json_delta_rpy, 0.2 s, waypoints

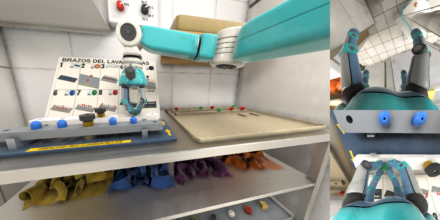R 505 -172 61, 1 0 -100, 93 38 1, 11, tips 0 -13 123, 12 0 123, 0 12 123, -13 0 123. L 296 341 126, -1 0 -100, 0 -100 0, 126, tips 0 73 123, 73 0 123, 0 -73 123, -73 0 123. Base. Head -34 12. Camera 155 -52 135, 81 -55 -20, -56 -83 0

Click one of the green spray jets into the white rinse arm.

{"right": {"position": {"x": -0.1, "y": 0.6, "z": -5.4}, "grip": 0.00, "thumb": {"thumb_x": 0.0, "thumb_y": 9.8, "thumb_z": -5.2}, "index": {"index_x": -13.6, "index_y": 0.0, "index_z": -7.5}, "middle": {"middle_x": 0.0, "middle_y": -15.3, "middle_z": -8.4}, "ring": {"ring_x": 14.6, "ring_y": 0.0, "ring_z": -7.7}}, "left": {"position": {"x": 0.0, "y": -0.1, "z": 0.0}}}
